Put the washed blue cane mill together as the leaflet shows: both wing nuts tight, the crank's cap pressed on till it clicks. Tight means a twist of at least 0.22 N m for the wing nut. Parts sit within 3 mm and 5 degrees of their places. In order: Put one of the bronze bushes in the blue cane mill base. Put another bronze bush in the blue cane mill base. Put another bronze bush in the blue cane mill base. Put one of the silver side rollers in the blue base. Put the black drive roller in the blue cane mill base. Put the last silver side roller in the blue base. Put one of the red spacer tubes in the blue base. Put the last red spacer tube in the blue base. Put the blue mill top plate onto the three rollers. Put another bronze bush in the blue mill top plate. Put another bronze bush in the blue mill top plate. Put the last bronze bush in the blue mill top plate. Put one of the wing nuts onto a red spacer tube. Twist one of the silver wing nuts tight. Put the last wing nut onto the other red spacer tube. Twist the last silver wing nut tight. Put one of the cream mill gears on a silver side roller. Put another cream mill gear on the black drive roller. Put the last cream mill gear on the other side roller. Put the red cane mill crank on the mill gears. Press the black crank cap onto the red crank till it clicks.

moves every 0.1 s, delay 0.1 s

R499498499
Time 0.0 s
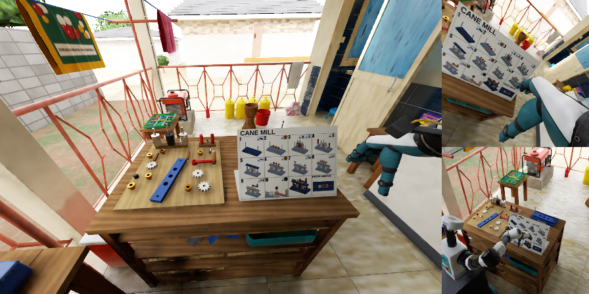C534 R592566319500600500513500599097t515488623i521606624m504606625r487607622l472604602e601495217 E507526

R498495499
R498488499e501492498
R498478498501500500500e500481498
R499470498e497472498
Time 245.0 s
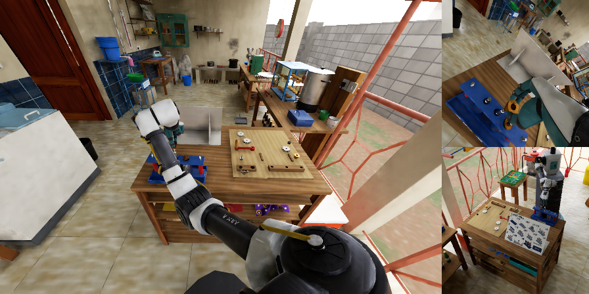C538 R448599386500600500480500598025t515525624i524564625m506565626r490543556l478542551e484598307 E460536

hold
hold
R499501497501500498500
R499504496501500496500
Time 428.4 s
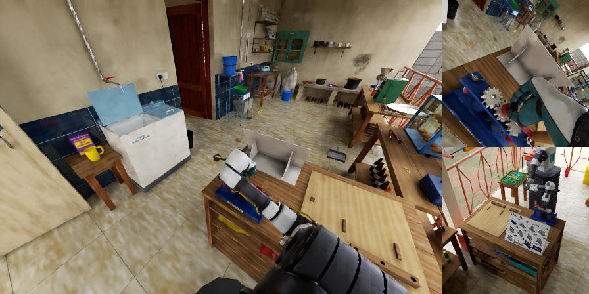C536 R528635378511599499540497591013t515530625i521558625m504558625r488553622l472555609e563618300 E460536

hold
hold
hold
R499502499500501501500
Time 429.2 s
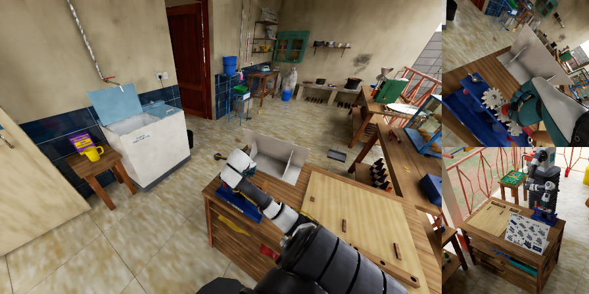C536 R528635378507600499543498590013t515530625i521558625m503558625r488553622l472555609e565616301 E460536

R502499498502509510500
R501499499502508509500
R500499499501506507500
R499498499501503504500t500518494m502490495
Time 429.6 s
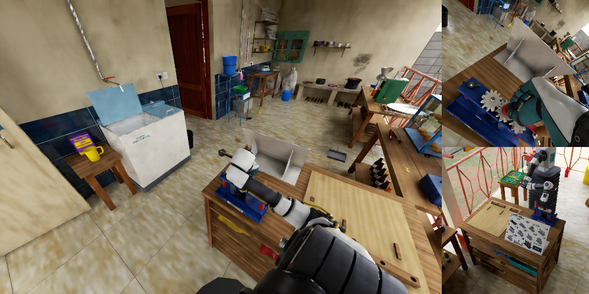C536 R529634378495600502553501585013t515531625i521559625m503558626r488553622l472555609e573610302 E460536

R498499499500501502500
R498499500
hold
hold
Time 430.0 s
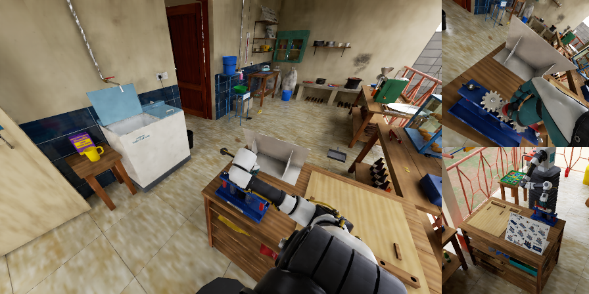C536 R529634378491600502555503583014t515531625i521559625m505559626r488553622l472555609e576607302 E460536

R498499500499500496500t500515495i499494498m500491496
R497499500498500492500t500513496i500495498
R495499500497500491500t500514496
R495499500497500493500t501516495i500494498
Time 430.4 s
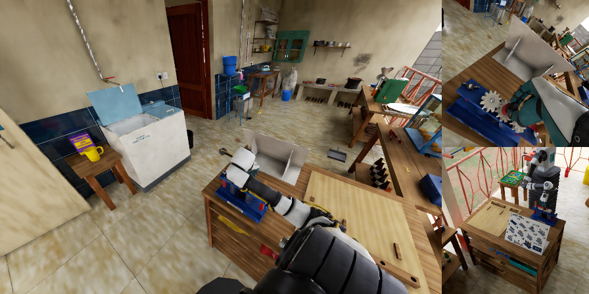C536 R529634378496600501555502583014t515530625i521559625m505559626r488553622l472555609e570612302 E460536

R497501500498500496500t501518495i499493498
R499502499m500490496
Ri499492498
hold
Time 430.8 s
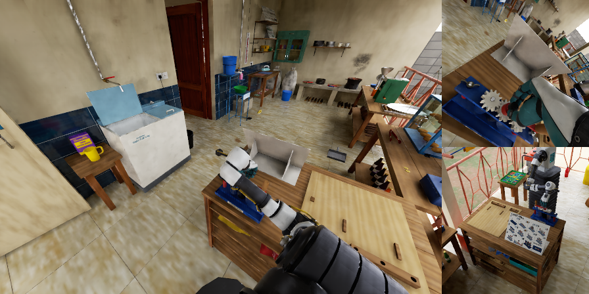C536 R528635378502600498555500583014t515531625i521559625m504559626r488553622l472555609e562617301 E460536

hold
hold
R498501500t500512497i500494498m501491496
R499504500
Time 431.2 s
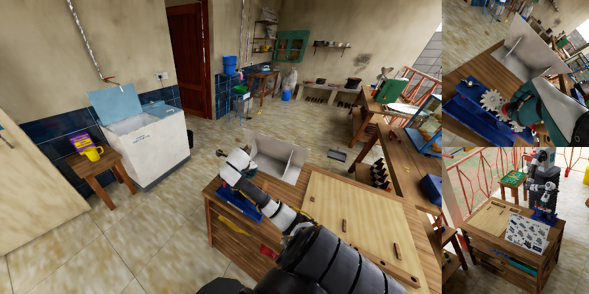C536 R528635378502600498555500583014t515531625i520559625m504559626r488553622l472555609e562617301 E460536

R499506500t500513496
R499506499t501516495
R498507499t501517495i500494498m500491496
R498509499t501518494i500493497
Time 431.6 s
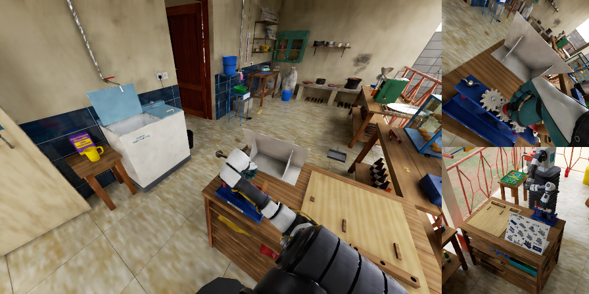C536 R528637378502600499555500583014t515530625i521559625m504559625r488553622l472555609e562618301 E460536

Rm500490495
Rm501490496
R498503500i499493498
R498500500
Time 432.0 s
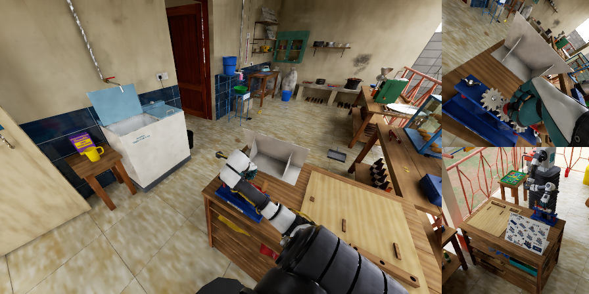C536 R528637379502600499555500583013t515531624i521558624m504558625r488553622l472555609e562618301 E460536

R498497500
R498494499
R498494499
hold
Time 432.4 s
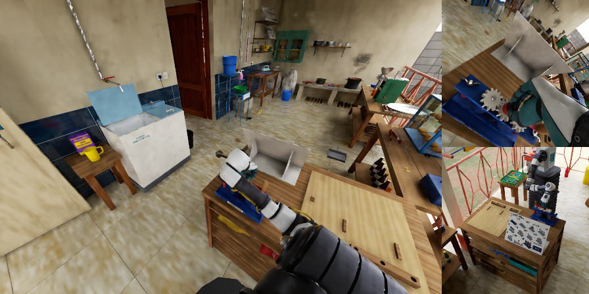C536 R528637378502600498555501583014t515531624i521559625m504559626r488553622l472555609e562618300 E460536

hold
Rt501513496i500494498m500492496
Rt500505499i500498499m500497499
Rt500499500i500501500m500501500r500501500l500501500
Rt500497500i500503500m501503500r500504500l500504500
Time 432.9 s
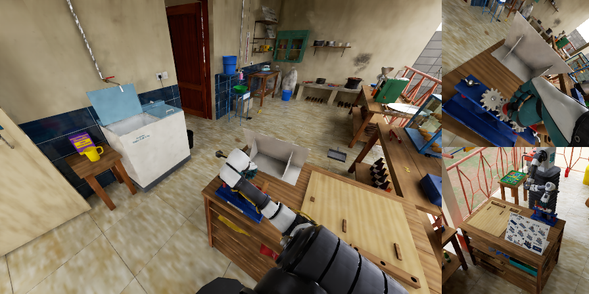C536 R528636378502600498555500583015t515530625i521559625m504559626r488553622l472555609e562618300 E460536

Rt500495500i500505500m500505500r500506500l500506500
Rt500493499i500509500m500509499r500512500l500513500
Rt500496500m500509499l500510500
Rt500499500m500505499r500509500l500509500
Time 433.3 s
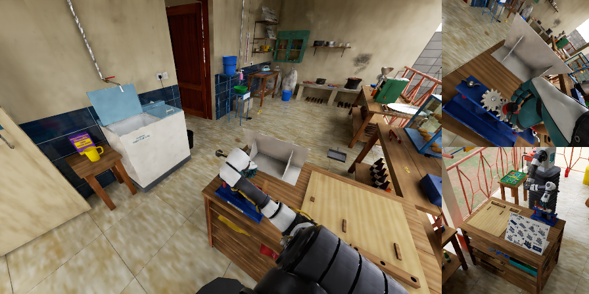C536 R528636378502600498555500583028t515524624i521566625m504567626r488562622l472564609e562617301 E460536

Ri500501500m500501500r500506500l500505500
hold
R499497499
R499491499
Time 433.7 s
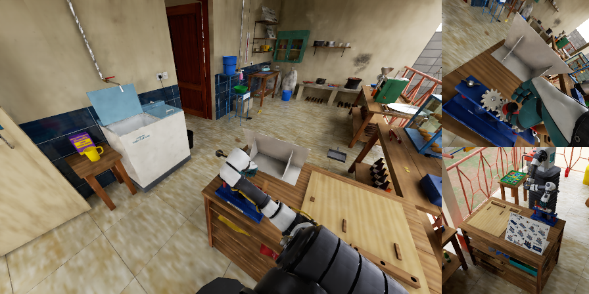C536 R528636378502600498555500583031t515524625i521569625m504570625r488570622l472571609e562617301 E460536

R499482500t500495500i500506500m500505500r500505500l500506500
R499471500501501500500t500485500i500515500m500515500r500515500l500516500
R499464500501501501500m500514500r500512500
R499464499501500501500r500509500
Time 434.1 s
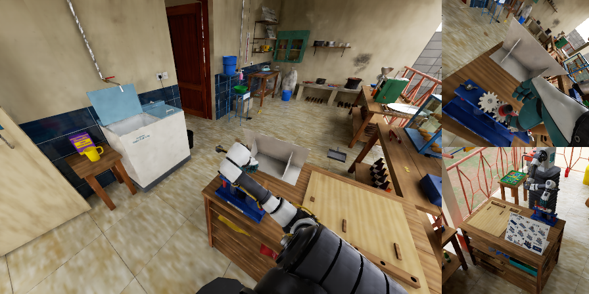C536 R528628378502600499556500583049t515516625i521579625m504579626r488579622l472582610e563615304 E460536

R499470498501499501500
R498481498
hold
hold
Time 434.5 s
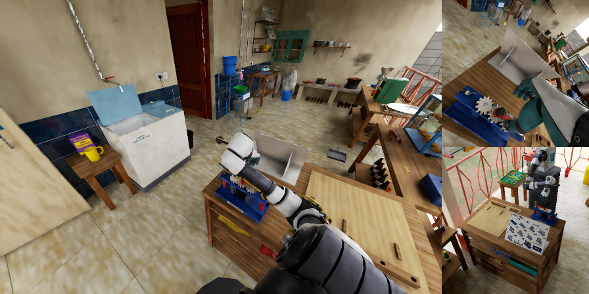C536 R528618378501600500555500583061t515509625i521584625m504585625r488584622l472587609e566609309 E460536

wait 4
R498499500
hold
hold
hold
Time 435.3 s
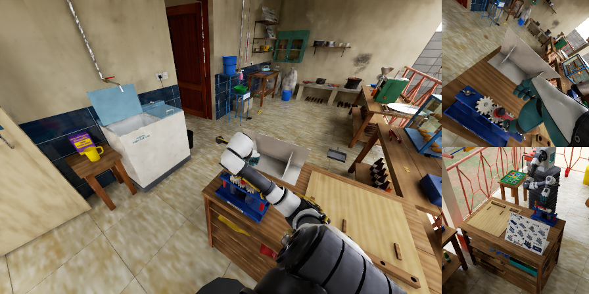C536 R528619378501600500555500583061t515509625i521584625m504585625r488584622l472587609e565609309 E460536

hold
hold
hold
hold
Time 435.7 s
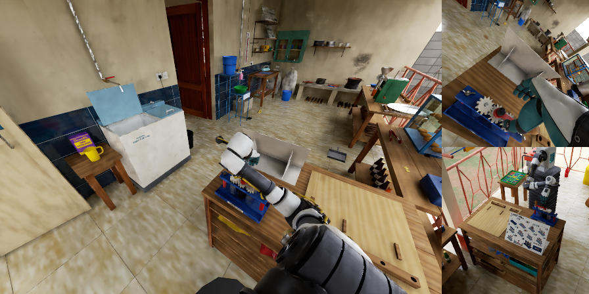C536 R528619378501600500555500583061t515509625i521584625m504585625r488584622l472587609e565609309 E460536

hold
hold
hold
hold
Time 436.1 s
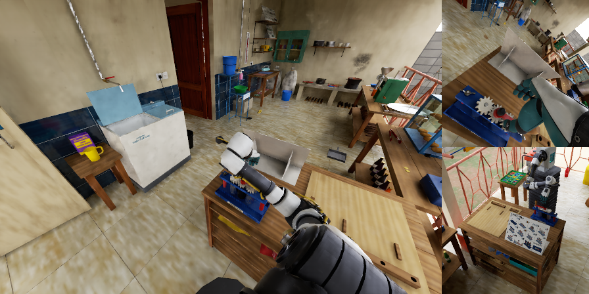C536 R528618378501600500555500583061t515509625i521584625m504585625r488584622l472587609e565609309 E460536

done
